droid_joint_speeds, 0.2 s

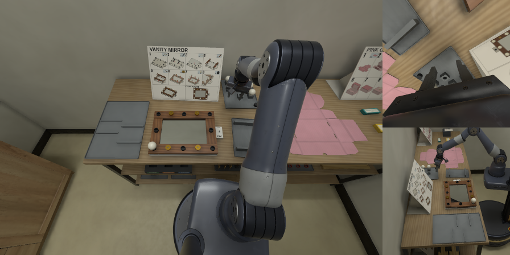R joints -5 49 70 -2 52 16, 630 45 907, 16 -2 -99, 17 99 1, 50. Torso joints 504. Base. Camera 9 167 1515, 52 10 -85, 20 -98 0

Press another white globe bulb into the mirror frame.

[0.39, 0.43, -0.84, 0.10, 0.35, -0.53, 0.54, 0.000, 0.000, 0.000, 0.00]
